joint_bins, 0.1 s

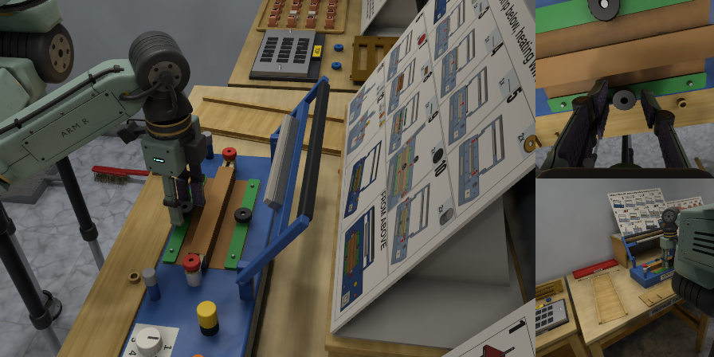R joints 92 84 -69 122 96 -111 41, 551 -226 88, 0 0 -100, -20 -98 1, 39. Torso joints 609. Base. Camera 793 -822 660, -13 76 -64, 99 14 -4

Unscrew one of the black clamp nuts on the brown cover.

128 128 128 128 128 128 129 84 128 128 128 128
